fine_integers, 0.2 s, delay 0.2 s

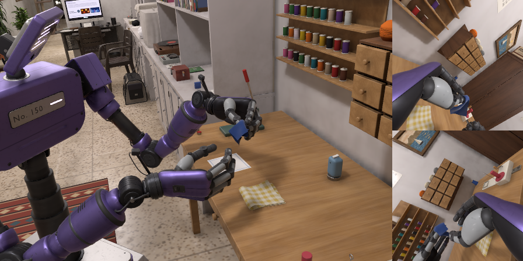R 904 153 263, 16 98 15, 98 -14 -13, 38, tips 26 50 218, 37 114 219, 7 114 219, -22 115 212, -49 119 191. L 937 313 313, 50 -86 -9, -86 -50 0, 0, tips 24 -71 218, 37 -91 221, 6 -89 219, -22 -88 213, -48 -92 191. Camera 1422 -812 860, -48 77 -42, 86 50 -9
90369,15257,26292,-12472,-9256,-12966,3832,2636,4961,21759,3655,11386,21902,700,11440,21893,-2174,11526,21238,-4853,11905,19067,93651,31296,31266,16687,-9569,15232,0,2379,-7094,21753,3744,-9112,22066,646,-8941,21887,-2220,-8784,21276,-4837,-9154,19141

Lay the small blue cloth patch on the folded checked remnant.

90830,18639,24258,-11018,-8320,-13286,3824,2669,4989,21712,3653,11387,21899,697,11391,21916,-2177,11552,21244,-4850,11890,19064,93671,31339,31215,16695,-9557,15229,0,2875,-9882,20720,3518,-7336,21418,774,-8311,21610,-2221,-8782,21278,-4841,-9153,19143
